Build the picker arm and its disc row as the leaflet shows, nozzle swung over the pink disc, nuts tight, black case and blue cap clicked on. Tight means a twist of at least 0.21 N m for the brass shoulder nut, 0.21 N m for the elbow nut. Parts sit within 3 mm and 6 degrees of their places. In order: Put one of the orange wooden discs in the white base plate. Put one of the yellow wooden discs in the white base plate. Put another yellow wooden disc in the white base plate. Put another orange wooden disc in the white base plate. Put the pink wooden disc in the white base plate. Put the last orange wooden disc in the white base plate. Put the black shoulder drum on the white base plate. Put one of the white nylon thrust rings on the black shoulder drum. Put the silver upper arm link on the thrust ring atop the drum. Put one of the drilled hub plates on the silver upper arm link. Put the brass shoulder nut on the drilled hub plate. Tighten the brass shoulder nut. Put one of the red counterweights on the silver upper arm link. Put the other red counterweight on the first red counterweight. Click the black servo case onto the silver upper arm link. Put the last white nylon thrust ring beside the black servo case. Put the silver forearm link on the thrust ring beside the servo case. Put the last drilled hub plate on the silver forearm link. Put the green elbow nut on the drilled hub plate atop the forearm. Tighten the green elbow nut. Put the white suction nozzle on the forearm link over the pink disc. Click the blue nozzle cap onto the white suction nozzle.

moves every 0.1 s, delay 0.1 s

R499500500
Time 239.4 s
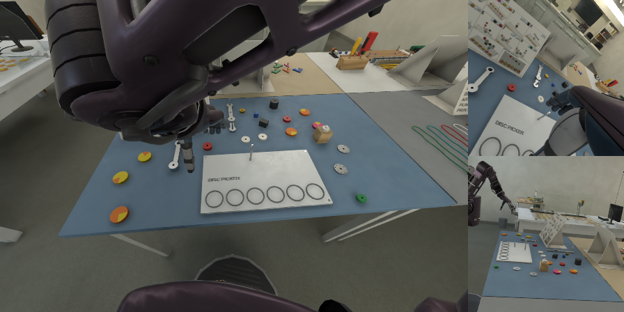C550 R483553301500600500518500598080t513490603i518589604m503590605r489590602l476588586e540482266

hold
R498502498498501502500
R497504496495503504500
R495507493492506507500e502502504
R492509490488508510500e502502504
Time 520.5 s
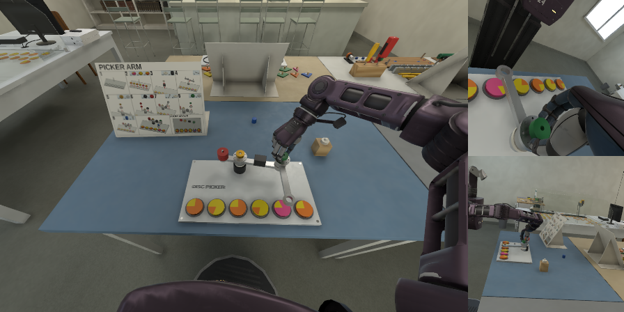C550 R538594330499600500418499442025t513520604i520558605m505557606r492534555l482533550e587539290

Rt501511497i499496499m500494497r500500498l500500498
R500500500500513499500t501518495i499494498m500492496
R499500499500534499500i499493498m500491496r500500497l501500498e521492480
R500499499501549499500i499492498m499491497l501500498
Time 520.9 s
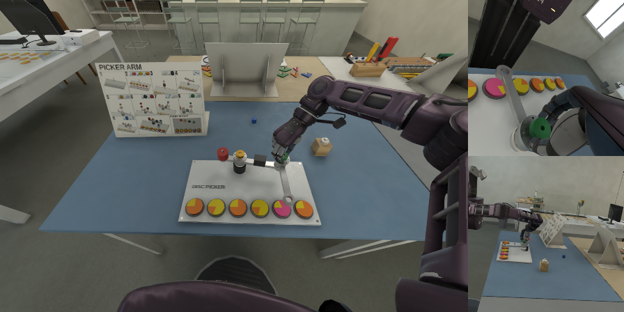C550 R538594330500600500415500447023t513521604i520558605m505556605r492534554l482533549e588538289

R499499498501554500500t503516496r500500498
R499499499500554500500r500500498l500500498e521480470
R499499499500553501500r500500498l500500498
R498499499501547501500e503467481
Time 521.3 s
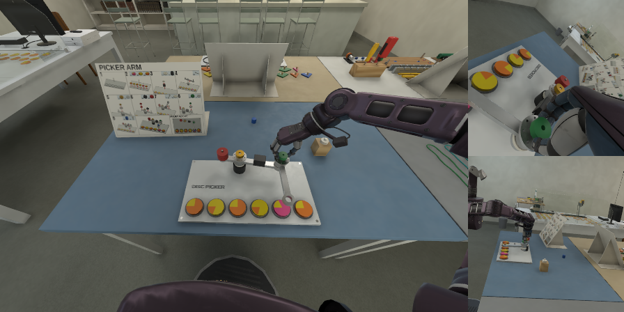C550 R538594330501600500401501515021t511522604i520557605m504555605r492534551l482533547e598533278

R498499499501535501500t504515496i499492498r500500498l500500498
R497499499500527500500
R498499499500524500500e476460501
R498499498500524500500t504516495r500501499l500501499e480470501
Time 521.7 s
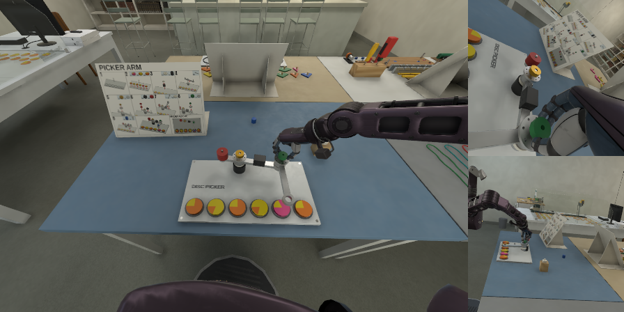C550 R538594331500600500420500560021t512522604i520557605m504555605r492534549l482533545e596519274

R497500497500525500500e497494499
R497500498500528500500e513518499
R498499499501531500500e517530501
R498499499501535500500t506516496r499501499l500501499e512533507
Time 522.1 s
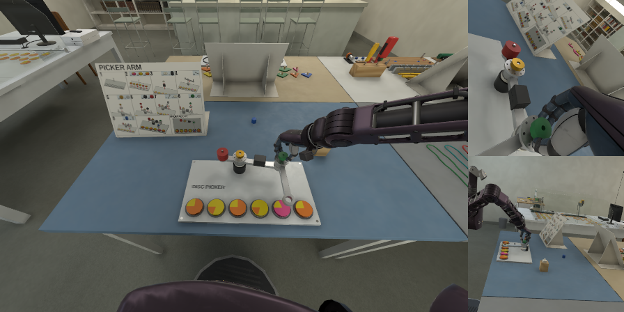C550 R538594330500600499450501587021t511522604i520557605m504555605r492535548l482534544e593515273

R497499499500543500500e500525516
R497499500500551500500e483508525
R497499500501554500500e466491530
R496500500501555499500e449473531
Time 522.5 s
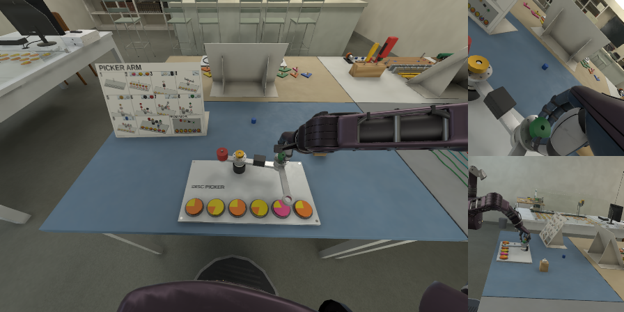C550 R538594330500600499506501600021t512522604i520557605m504554605r491536547l482535543e593524279

R497500500500554499500e436461526
R497499500500555499500e430461520
R498499501501555499500e440477516
R498499501501555499500e448489513
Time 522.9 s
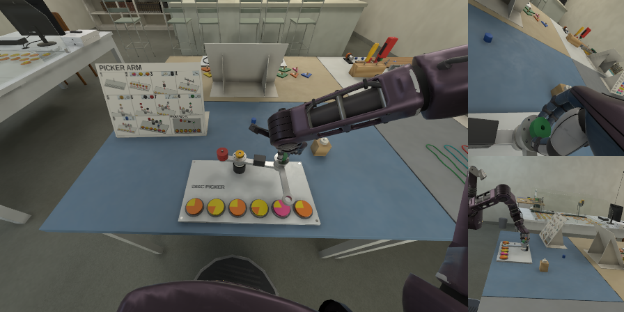C550 R538595330500600499574501568021t512522604i520557605m504555605r491536547l482535543e570511290

R499499501500555499500e453495511
R498499501500547499500t503510498i499495499m500496499e462498508
R498499501501527500500t500502500i500499500m500499500
R499498501t500498500i500502500m500502500
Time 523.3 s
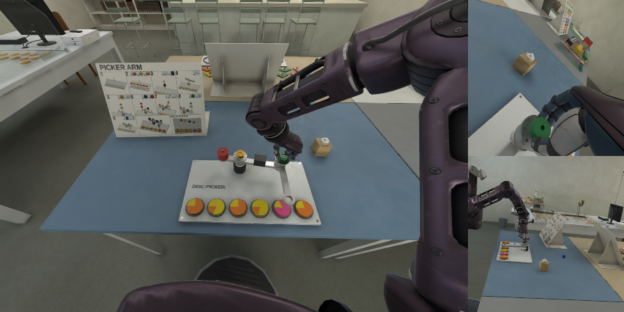C550 R538594330500600500600500501021t512522604i520557605m504555605r491536547l482535543e552508294

R499499501t501496500i500504500m500503500
R499500501500492500500t501494500i500506500m500507500r500500501l500499501
R499501500500473499500t501495500i500504500m501507499r500498503
R499500499500455499500t501497500m501506499r500499505l500498504
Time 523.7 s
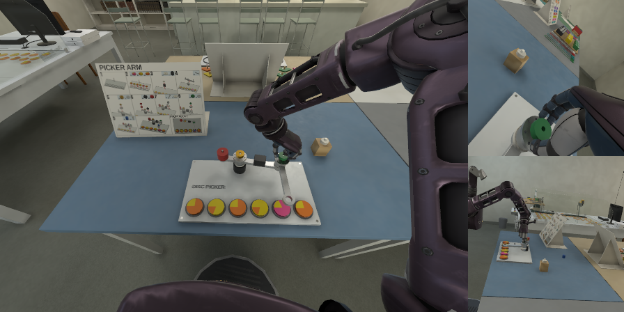C550 R538594330500600500600500497029t512518604i520561605m504559606r491535547l482535543e551508293

R499499498500448500500m501502500r500499503l500499503e531493487
R499499498499446500500r500500502l501498503e546503487
R500500499500446500500m500499500r500500502l501500504e555511485
R499500500500446501500m500499500l501500503e561521482
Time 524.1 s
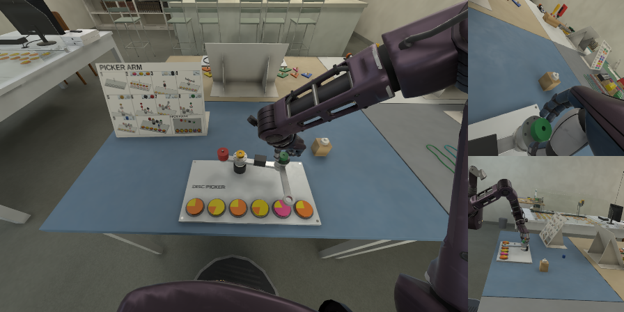C550 R538594330500600500580500561036t512515604i520563605m505564605r491534551l481533547e563506289

R498500499500446501500r500500502e568534478
R499499500500446500500r500500502l500500501e568545474
R500500500501446500500e558542470
R501500500501448501500e542531471
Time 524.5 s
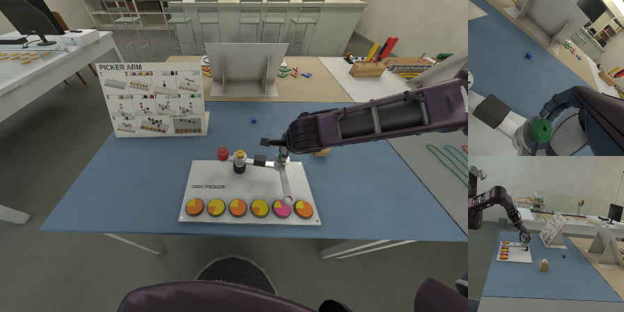C550 R538594330500600499515501599035t513515604i520563605m505563605r491534554l482533550e588518281

R500500500500453501500r500500501
R499500500500457500500
R499499501500460500500e506503493
R499499501500463501500e509519497
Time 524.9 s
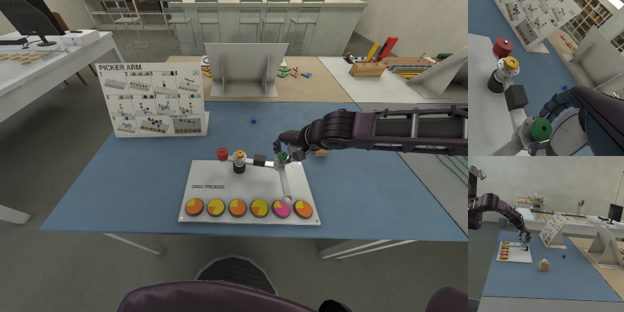C550 R538595330501600500449501586035t513515604i520563605m505563605r491534555l482533550e599525273

R500499501500464501500
R500500500500460500500
R499500500500455500500
R498500499500450500500
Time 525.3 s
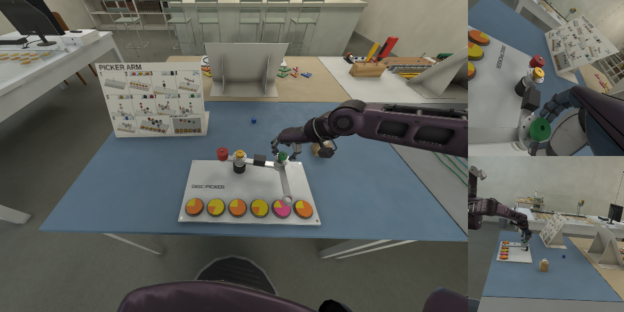C550 R538594330501600500416501555035t513515604i520563605m505563605r491534555l482533550e602534273

R498500499500447501500
R498500500500446500500t500505500i500496500m500495500e474512531
R498500500500446500500e467496532
R498499499500457500500t500505500i500496500m500495500e468484527
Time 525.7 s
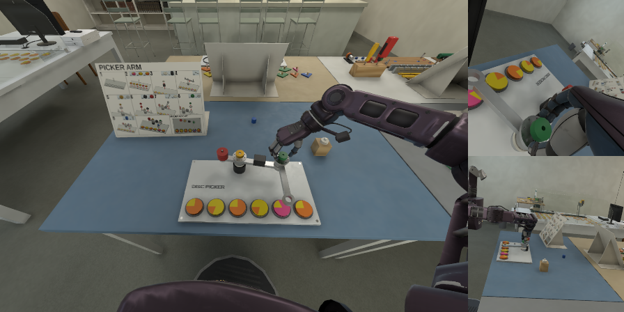C550 R538594330500600500402500478034t513516604i520562605m505562605r491534555l482533550e595543283

R499499499500478499500t500504500i500496500m500495500
Rt500499500i500496500m500495500
R500500499501499499500i500496500m500497500
Rt501506499i500499500m500498499
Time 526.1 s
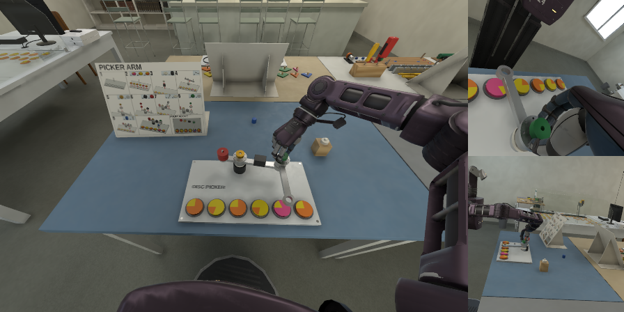C550 R538594330499600500418499443025t513520605i520558605m505556605r491534555l482533550e587539290

Rt501513498i499496499m500495498r500500498l500500498
R500500500500504499500t501519495i499493498m500492497l501500498
R499500499500521499500i499492497r500500497e513495488
R499500499500541500500t502517495i499490497m499490496l501501498
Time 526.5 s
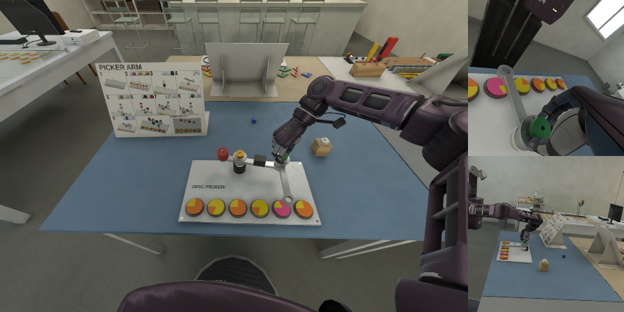C550 R538594330500600500418500443022t513521604i520557605m505556605r491534554l482533549e587539290

R499500499500552500500r500500498e528487470
R499499499500555500500r500500498l500500498
R499500500500554500500r500500498l500500498e516473472
R499500499501552501500
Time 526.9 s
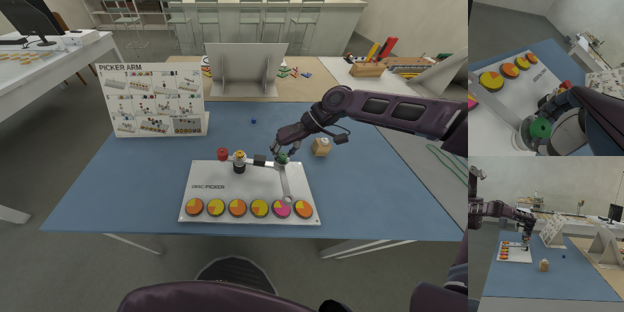C550 R538594330501600500400501505021t512522604i520556605m504555605r492534552l482534546e597534280

R498499499501541501500t503518495r500500498l500500498e492457487
R498499499500529501500
R499500500500523500500e479464500
R499500499500521499500r500501498l500501499e484475500
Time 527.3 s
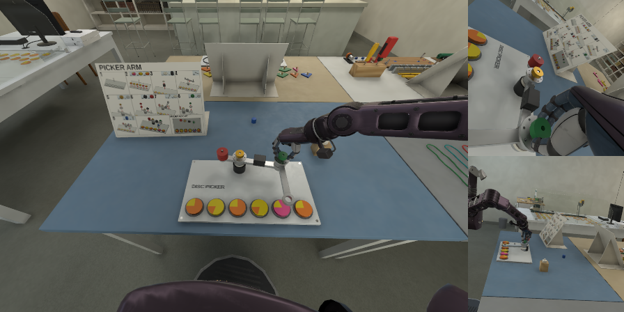C550 R538594330500600500418500557021t511522604i520556605m504555605r492534550l482533545e595518274

R498500499500521500500e492487500
R498500498499525500500e505506499
R498500499500529500500e515522499
R498500500501531500500e517531502
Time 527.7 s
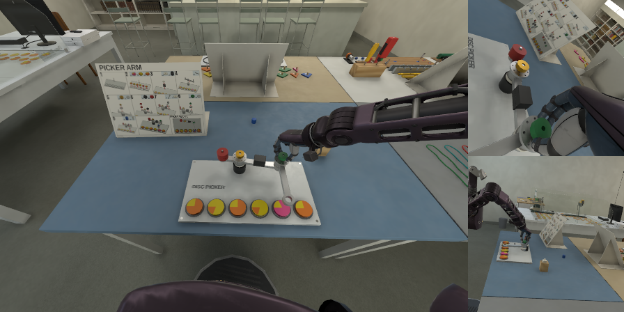C550 R538595330500600499442501581021t510522604i520556605m504555605r492535548l482534543e592513274

R498499500501536500500e512534508
R499500500500545500500t506518495r500501499l500501499
R498500500500552500500
R498500500500554499500e465491531
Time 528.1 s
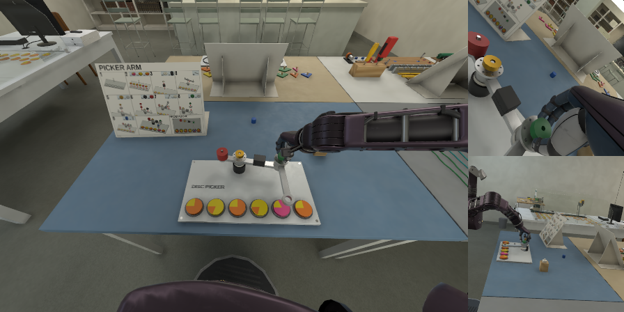C550 R538594330500600500489500599021t511522604i520556605m504555605r492535547l482535543e595524277

R497500500500555499500e449473530
R498500500500555499500e435461525
R498500500500555499500e432463519
R498499500500555499500e441478516
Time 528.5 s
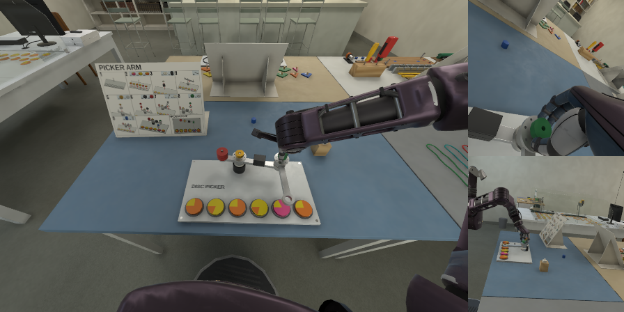C550 R538594330499600500560500580021t511522604i520556605m504555605r492536547l481535542e576515288

R499500500499556499500e447489513
R499500501499555500500e454496511
R498499501500545499500t503511498i499495499m500496499e465500508
R498499501500525499500t500501500i500499500m500499500
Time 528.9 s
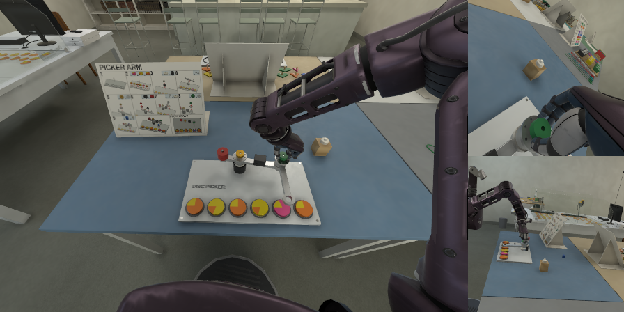C550 R539594330500600500599500515021t512521604i520556605m504554605r492536547l481535542e555508293

Rt500498500i500502500m500502500
Rt501496500i500504500m500504500
R498500500499491500500t502495500i500507500m500507500r500500501l500500501
R498500499499471500500t502496500i500505500m501507500r500499503l500499503
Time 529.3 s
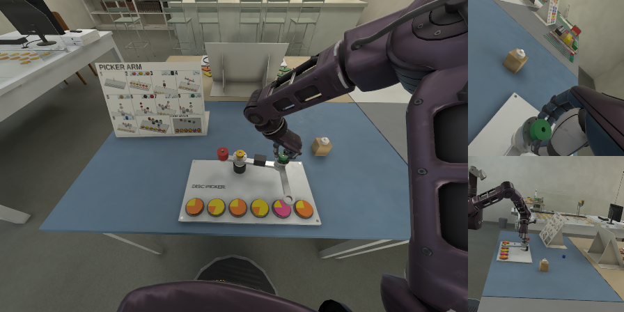C550 R538594330500600501600500493026t510518605i520558605m504557605r492536547l481535542e551508294

R499500498499454500500m501504500r500498506l501498505
R499499498500447500500t501500500l500499503e534494487
R499499498500446500500r500500503l501499504e547503487
R499500499500446501500r500500502l500499503e554508484
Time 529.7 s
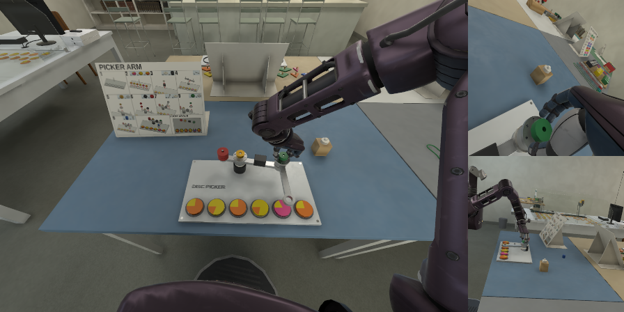C550 R538594330501600500589500546035t512515605i520563605m505563605r492534552l482534547e558505290

R499500499500446501500r500500502e563521481
R498500499500446500500e569537478
R500500500500446500500r500500502e568548474
R501500501500446500500e557541470
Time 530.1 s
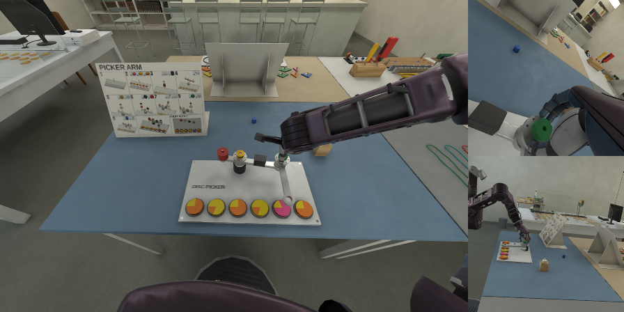C550 R538594330500600499532501595035t512516605i520563605m505563605r492534554l482533549e582514283

R501500501501449501500e539529473
R499500500500454501500
R499500500500457501500l501500501
R500499501500460500500e506503493
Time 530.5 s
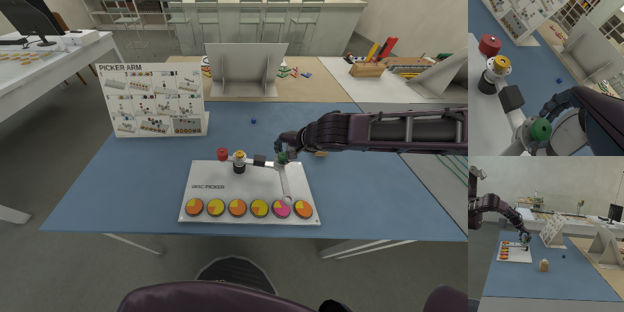C550 R538595330501600499461501592035t512516605i520563605m505563605r492534556l482533549e598526274

R500499502501463500500e510522497
R500500501500464501500
R500500500500460501500
R499499499500454500500
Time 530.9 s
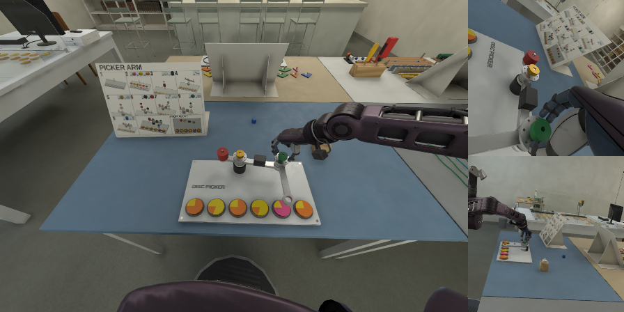C550 R538595330501600500419501559035t512516605i520563605m505563605r492534556l483533550e602532273

R498499499500450500500
R498500500500447500500t500502500i500499500m500499500e481517526
R498500500500445500500t500505500i500496500m500495500
R498500499500445500500t500505500m500495500e465495534
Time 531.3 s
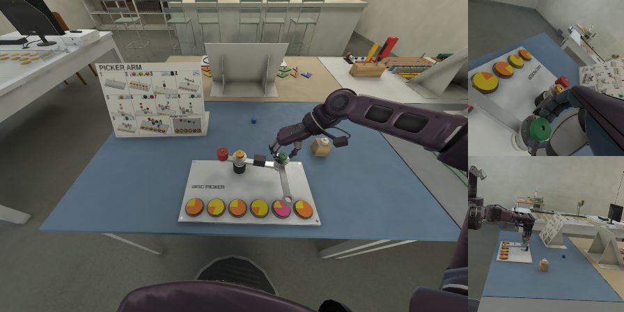C550 R538594330500600500400500505034t512516605i520563605m505563605r492534556l483533550e598542280

R498500499500459500500t500505500i500496500m500495500e470483524
R499499500501480499500t500502500i500496500m500495500
Rt499500500i500496500m500496500
R500500499500499499500t500505499i499499500m500499499
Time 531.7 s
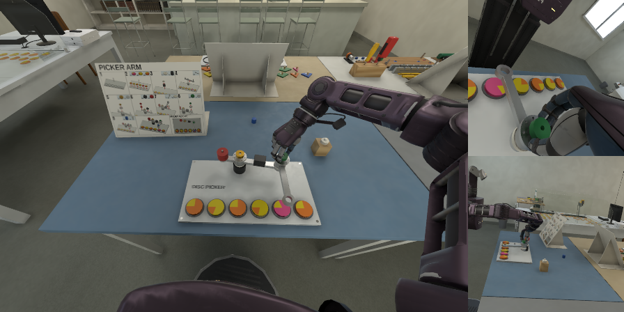C550 R538594330499600500418499443025t513519605i520558605m505557605r492534556l483533550e587539289

Rt500512497i499497499m500496498r500500498l500500498
Rt501519495i499494498m500493497
R499499499500505499500t501519495i499492498m500492497r500500497
R499499499500524499500i499491498m500491497l501500498
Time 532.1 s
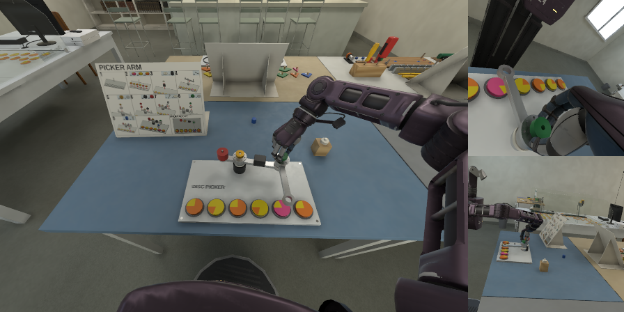C550 R538594330499600500418499442023t513521605i520557605m505556605r492534555l482533549e587539290

R499499499501542499500t502518495r500500498e526491475
R499499499501552500500r500500498l501500498
R499500499500554501500r500500498l500500498e523479469
R499500499500555501500
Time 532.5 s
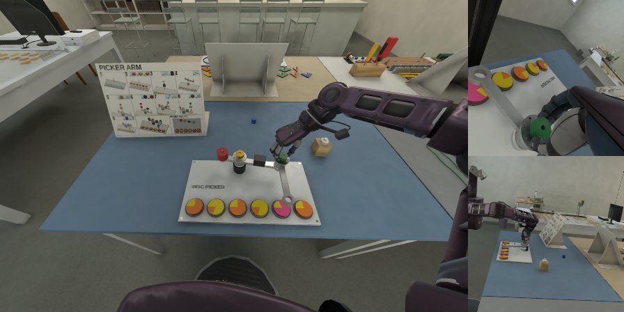C550 R538595330501600500402501478022t512522605i520557605m505556605r492534552l483533547e595536282

R498499499500552500500r500500498l500500498
R498499500501540500500
R498499500501528500500r500500498l500501498e482460497
R499500500500523500500e479464500
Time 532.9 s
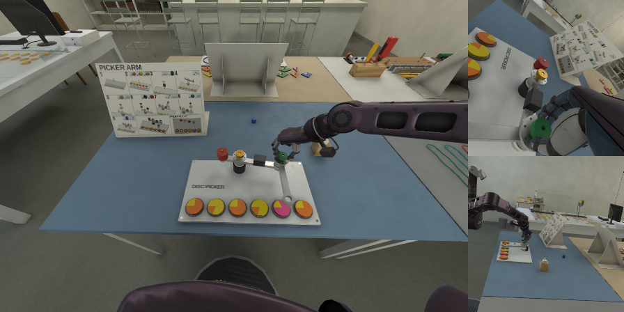C550 R538595330501600500416500554022t512521605i520556605m505556605r492533550l483533545e597522274

R499500500499521500500e484475500
R499500499499522500500t503514497i499495499m499494498r499501499l500501499e493489499
R498500499499525500500t503513497e507508498
R498500500500529500500t504515496i499494498m500493497e517524499
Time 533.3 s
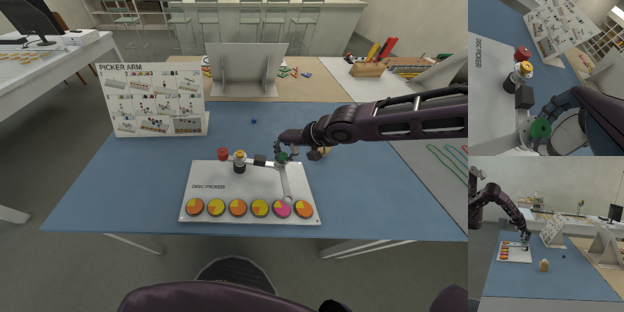C550 R538594330500600499436501577022t512521605i520556605m505556605r492534548l482534543e591512274

R499500500501532500500t504517495i499493498m500492497r500501499l500501500e517532503
R499500500501539500500t504518495i499493498m500491497e511533509
R499499500501547500500r500501499
R499499501500553500500r500501500
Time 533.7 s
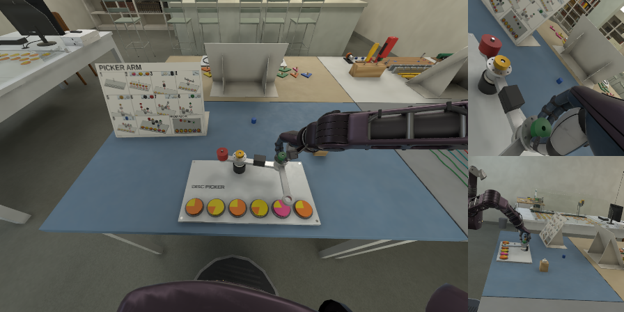C550 R538595330500600500468500595021t513522605i520556605m505556605r492535547l482535543e596522275

R498500501500555499500e461487532
R498500500500556499500e445469530
R499500500500554499500e433460524
R499500500499555499500e428461517
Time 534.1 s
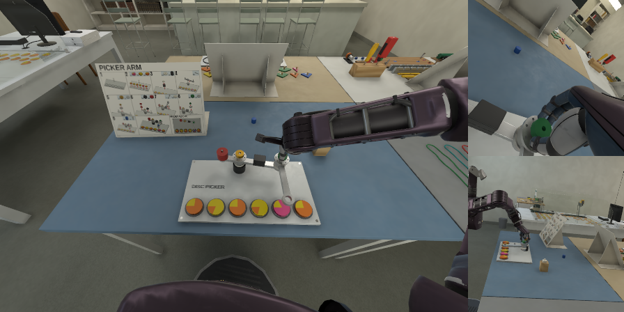C550 R538595330499600500547500588021t513522605i520556605m505556605r492536547l482535543e582519286

R500499500499555499500e437476514
R500499500500555499500e451492513
R499500500500556499500m500492497e460501512
R499499500500543500500t501509498i499497499m500496499e471503508
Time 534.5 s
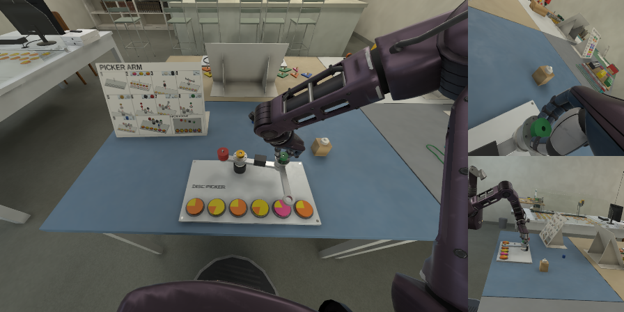C550 R539595330500600500595500531021t513521605i520555605m505556605r492536547l482535543e558508292

R499498500499521500500t501500500i500501500m500501500
Rt501497500i500503500m500502500
R499500499t501496500i500505500m500504500
R498501499500487500500t500494499i500506500m500506499r500500501l500499502
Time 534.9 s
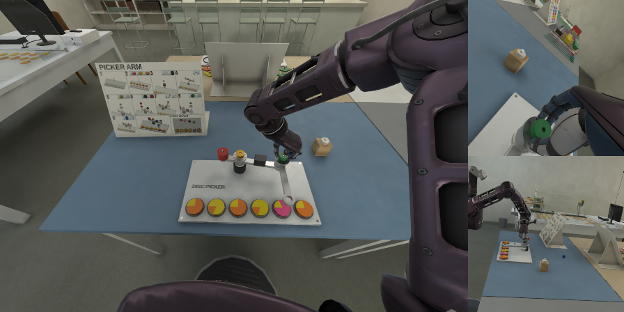C550 R539594330500600501600500493024t513520605i520556605m505557606r492536547l482535543e551508294

R498501499500467500500t500496500m500505500r500497503
R499499498500452500500t500498500r500499505l501498505
R499499498500446500500r500499503l500500503e537496487
R499499498500446500500r500500502l500500503e550505487
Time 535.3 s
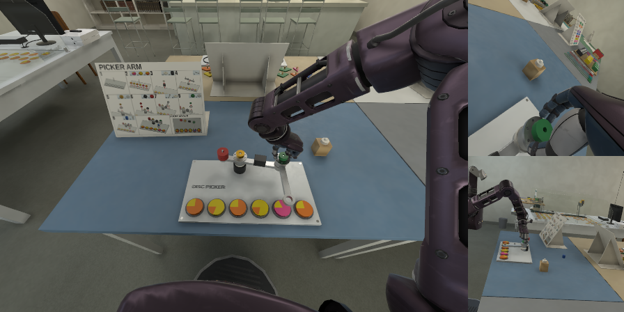C550 R538595330500600500597500523035t513515605i520562605m505563605r492534549l482534545e555506291

R499500499500446500500t500501500m501500500r500500502l500500501e555512485
R499500500500446500500l500500501e563525481
R498500500500446500500r500500502l500500501e571540477
R500500500500446501500r500500502e567547472
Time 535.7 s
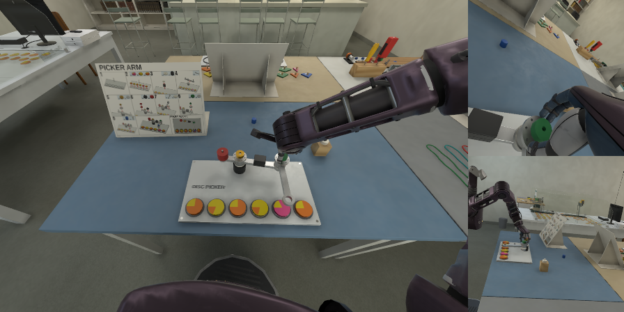C550 R538595330500600500546500589035t513515605i520563605m505563605r492534553l482534548e576510285

R501500500500446501500e553540470
R501500500501450500500l501499501e535526474
R500500499500454500500
R499500500500458500500
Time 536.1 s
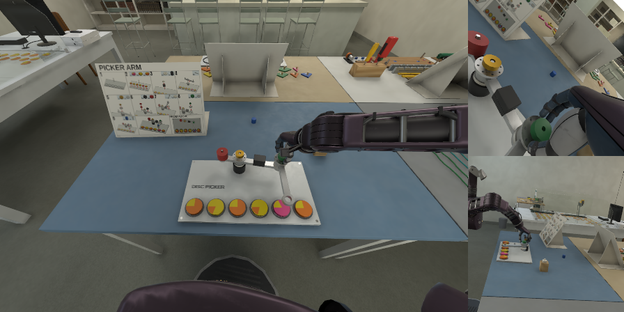C550 R538595330501600500473501596035t513516605i520563605m506563605r492534555l482534549e597525275

R499499501500461501500e507507494
R500499502500463501500e510524498
R500500501500463501500
R500500500500458500500
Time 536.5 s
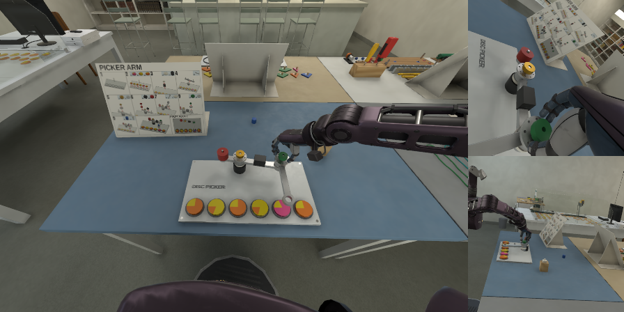C550 R538595330501600500430501572035t513516605i520563605m506563605r492534555l482533550e601529272

R498499500500453500500
R498499499500449500500
R498500499500447500500t500504500i500497500m500496500e479516528
R499500499500446500500t500505500i500496500m500495500e473508530
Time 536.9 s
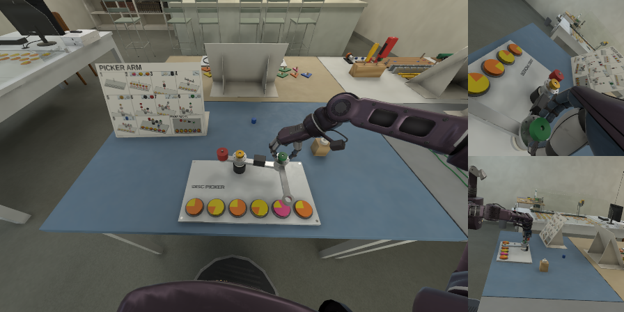C550 R538595330501600500402501519035t513516605i520563605m506563605r492534555l482533550e599541278

R498500500500446500500t499505500i500496500m500495500e465492532
R498500500500463500500t499505500i500496500m500495500e472484522
R499499500500483499500t500505500i500496500m500499500
Rt500503499i500499500m500499499
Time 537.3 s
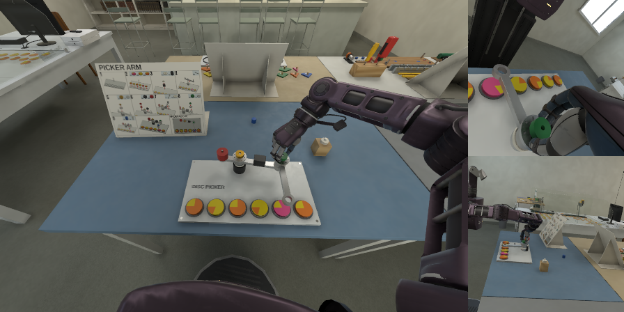C550 R538595330499600500414499448026t513520605i520559605m506559605r492534555l482533550e588540289

Rt500510497i499497499m499496498r500500499l500500499
R499500499t501516495i499493498m499492497r500500497l500500498
R498500499501508500500t501511497i499494499m500493498
R499499499501527500500t501511497i499494499m500493498l501500498
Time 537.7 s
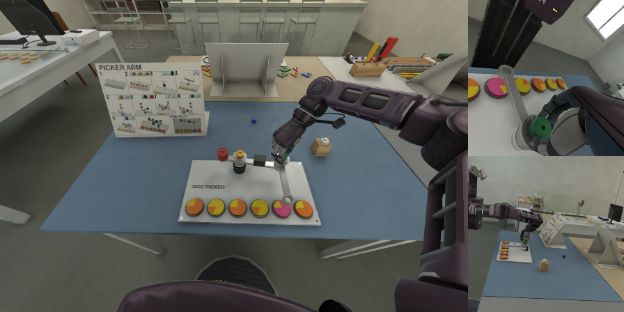C550 R538595330500600500418500442023t513522604i520558605m505558605r492534554l482533549e587539290

R499499499500545500500t501512497r500500498l501500498e527491473
R499499499500553500500t501513497r500500498
R499499499500555500500t502515496i499493498m500492498r500500498l500500498e522480470
R499499500500555500500t502517495i499492498m500492497r500500498l500500498e513470474
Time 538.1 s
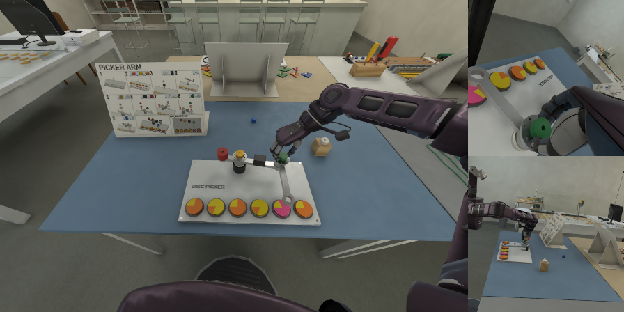C550 R538594330501600500400501491023t512522604i520558605m505557605r492534551l483533546e595535282

R499499500501550501500t503517495m500491497r500500498
R498499499501537501500r500501498l500501498e489458490
R498499499500526500500
R499499500500522499500e479465501
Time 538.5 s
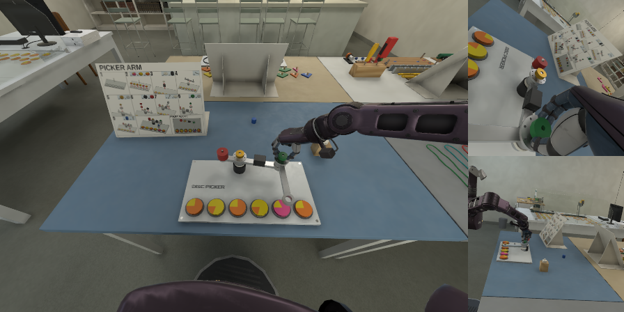C550 R538595330500600500417500555022t512522604i520557605m505557605r492534549l482533544e597522274

R499499499500521500500e486478500
R499500498499522500500r499501499l500501499e496493499
R498500498499526500500e509512498
R498500500500531500500e518527500
